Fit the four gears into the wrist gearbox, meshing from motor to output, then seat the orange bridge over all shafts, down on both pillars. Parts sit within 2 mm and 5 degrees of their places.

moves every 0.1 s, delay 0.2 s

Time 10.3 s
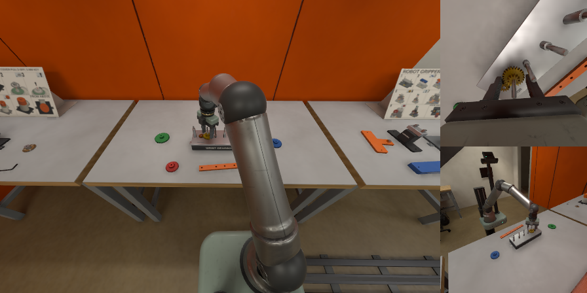C549 R486639390494600493570499428052e514546315

R500463500
R497462496
R492467492501500499500
R483481484501499499500
R474495476501499499500
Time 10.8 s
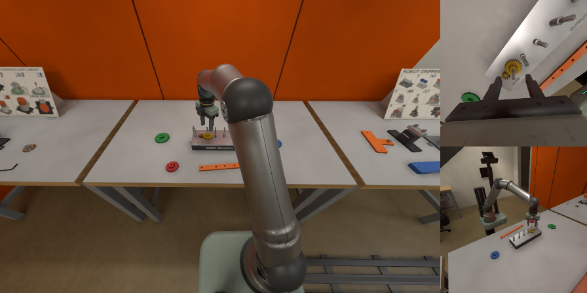C549 R485623389494600494570499428052e515541309

R469506471
R466511467501499499500
R465516467502499498500
R466520468
R467524469501500499500
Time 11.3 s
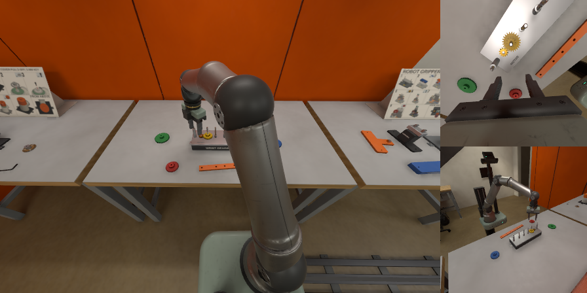C549 R469623375496600496571500429052e510537300

R468526470501499499500
R468526470501499499500
R470526471502500499500
R473526474
R478525478501499499500
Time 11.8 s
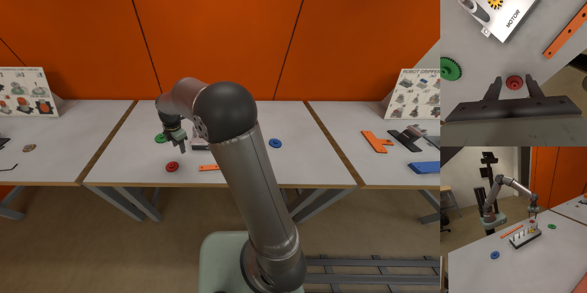C549 R451637358499600498571499430052e501538295

R487521487
R495515495
R499507499
hold
R500500500
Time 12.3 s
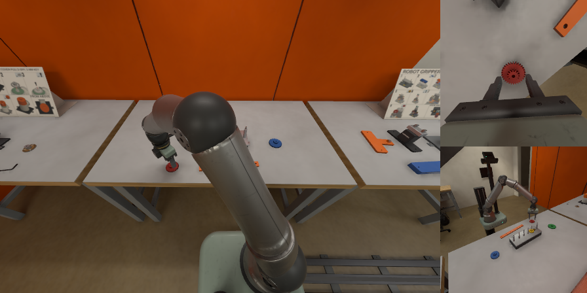C549 R443648350501600500572500430052e496541295

hold
hold
hold
R500505500
R500510500
R500511500
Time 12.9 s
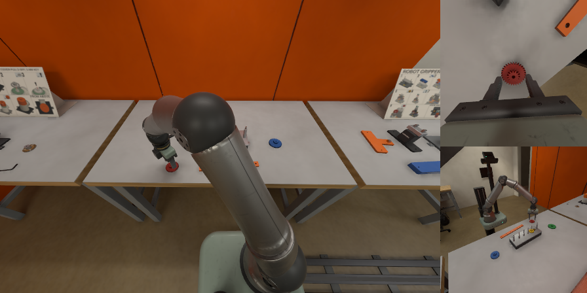C549 R443648350500600500572500430052e495541295

R500510501
R500506500
hold
R500500500
R500501500500501501460
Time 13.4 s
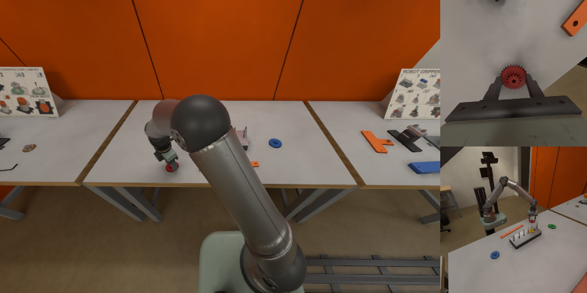C549 R443653350500600500572500430052e494543296

R500500500500501501460
R500499500500500500469
R500500500
hold
hold
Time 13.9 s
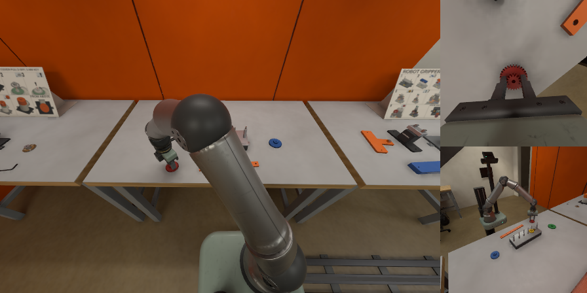C549 R443653350500600500571500430030e494543296

R500494500
R502487502
R508477506
R516471512
R525471519
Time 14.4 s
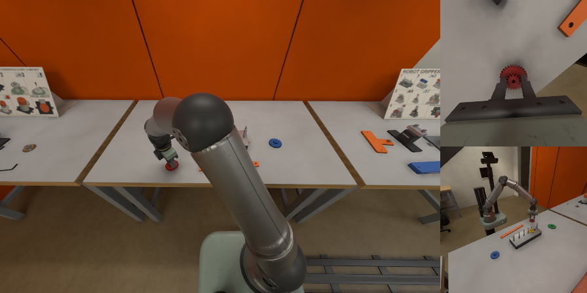C549 R445647351500600500571500430030e497540295

R531474524
R534475526
R535475527
R535476527
R534476526
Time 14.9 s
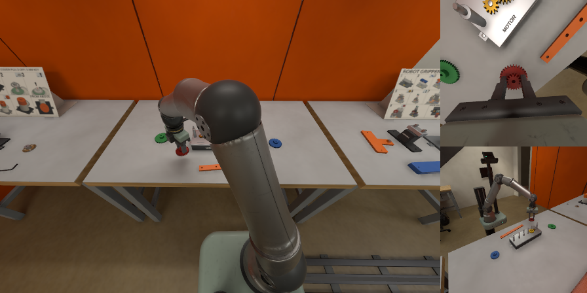C549 R461632364500600500571500430030e507536295

R535477526
R536479528
R537484529
R537489529
R536493527
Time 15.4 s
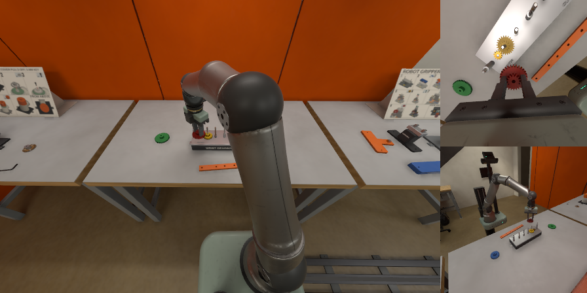C549 R483620381500600500571500430030e515535299

R532496524
R523498518
R514499511
R506500504
R502500501
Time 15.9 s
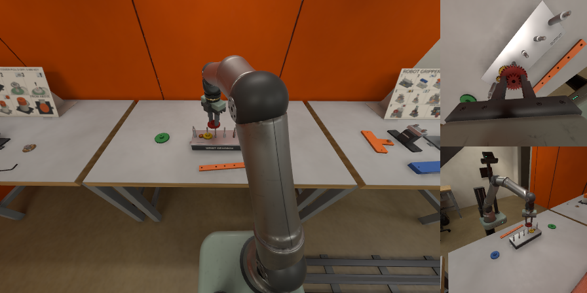C549 R496618390500600500571500430030e519538305

hold
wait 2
R500505500
R500510500
R500510501
R500508501
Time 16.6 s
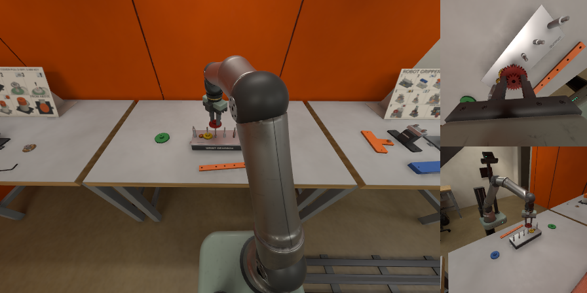C549 R496620390500600500571500430030e519538306

R500507500
R500508499
R500513500
R500519500
R500522500
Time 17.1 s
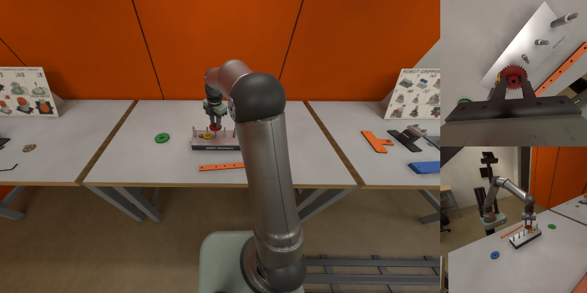C549 R496625391500600500571500430030e518539307

R500521500
R500516500
R500511500
R500508500
R500506500
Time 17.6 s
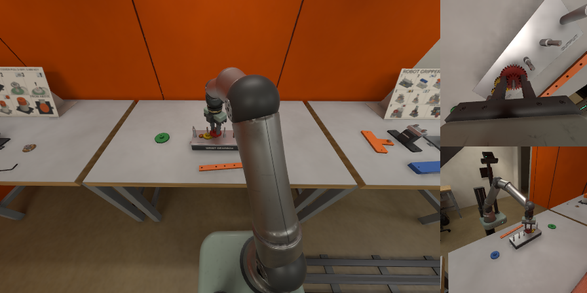C549 R496635391500600500571500430030e517541310

R500503500
R500501500
hold
hold
R500500500500500500522
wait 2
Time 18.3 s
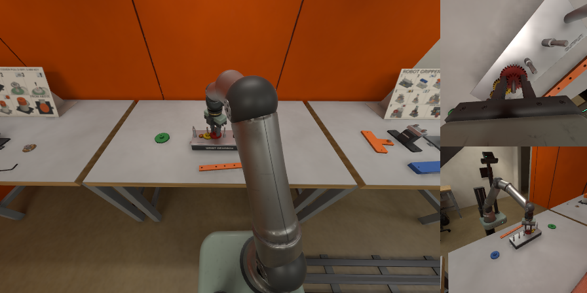C549 R496637391500600500571500430030e517542311

hold
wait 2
R500494500
R500486500
R500474500
R501466500
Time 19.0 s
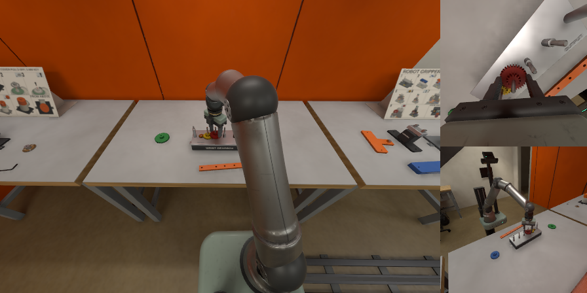C549 R496635391500600500571500430052e517541310

R508466500
R518472500
R530485500
R540495499
R547501499
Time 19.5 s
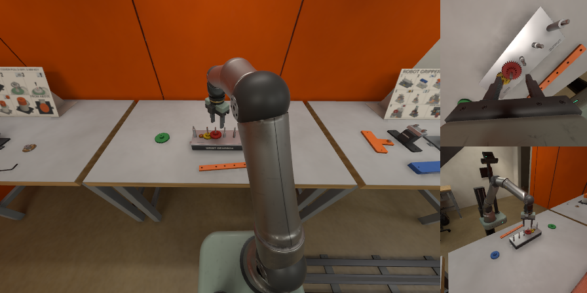C549 R502620391500600500571500430052e522537305

R550502499
R551503499
R551503500500499500500
R551503499
R550505499
